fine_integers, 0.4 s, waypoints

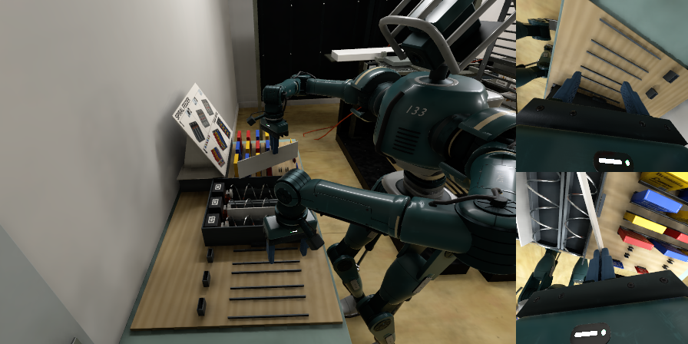R 403 -257 188, 0 1 -100, 32 -95 -1, 2. L 497 186 148, 3 -6 -100, 100 4 3, 72. Base. Camera 640 605 678, -16 -82 -55, -97 22 -5
40272,-25652,18768,-30941,-5100,-31,193,49654,18641,14788,21373,22213,-331,7238,0,0,0

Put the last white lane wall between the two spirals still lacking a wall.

44072,-15078,18056,-31248,2681,-20,0,49664,18638,14832,21383,22185,-350,7178,-3,10,0
